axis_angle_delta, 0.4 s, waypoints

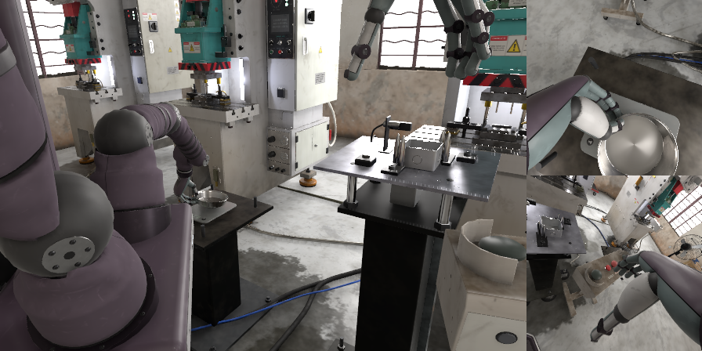R 475 -163 698, 0 0 -100, 100 0 0, 114, tips 15 -24 137, 21 109 141, 4 109 141, -13 110 136, -28 111 118. L 158 929 78, 51 30 -81, 84 0 53, 0, tips 16 -35 139, 20 -48 140, 4 -48 140, -13 -43 136, -28 -46 121. Camera 233 -590 738, 14 92 -35, 99 -16 -3

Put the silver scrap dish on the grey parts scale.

right position: 0.0 0.0 0.0
left position: -0.1 0.2 -0.3; rotation: 0.76 -0.64 0.13 0.6; gripper: 0.0; thumb: 0.2 -2.7 -1.2; index: 0.0 1.1 -0.5; middle: 0.0 1.1 -0.6; ring: 0.1 0.1 0.0
